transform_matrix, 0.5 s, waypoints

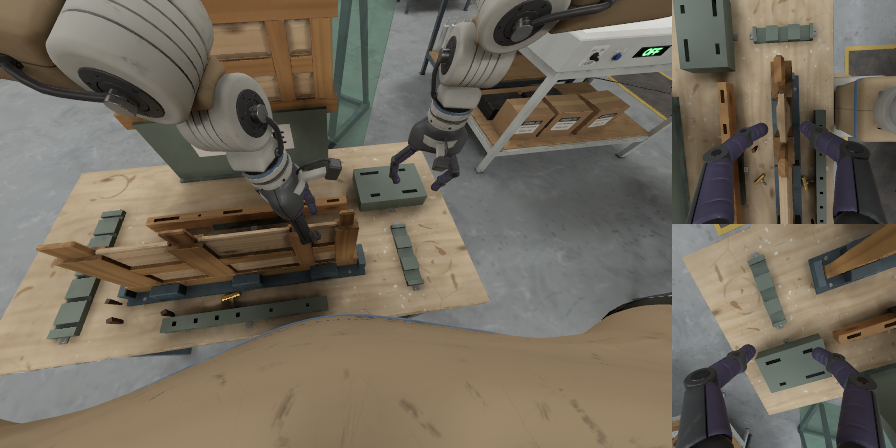R 379 -225 232, -2 1 -100, 36 93 0, 66, tips 0 -42 146, 0 41 147. L 299 4 248, 2 -28 -96, -100 -1 -2, 37, tips 0 27 146, 0 -26 146. Base. Camera 86 -9 611, 49 -6 -87, -13 -99 0
right matrix: -0.931 0.364 -0.020 0.379 0.364 0.931 0.009 -0.225 0.022 0.001 -1.000 0.232; gripper: 0.066; thumb: 0.000 -0.042 0.146; index: 0.000 0.041 0.147
left matrix: 0.001 -1.000 0.019 0.299 -0.960 -0.006 -0.281 0.004 0.281 -0.018 -0.960 0.248; gripper: 0.037; thumb: 0.000 0.027 0.146; index: 0.000 -0.026 0.146
base: 0.000 0.000 0.000

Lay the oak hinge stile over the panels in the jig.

right matrix: -0.931 0.364 -0.020 0.379 0.364 0.931 0.010 -0.225 0.022 0.002 -1.000 0.232; gripper: 0.065
left matrix: 0.465 -0.885 0.005 0.302 -0.878 -0.461 -0.129 0.088 0.117 0.056 -0.992 0.325; index: 0.000 -0.027 0.146
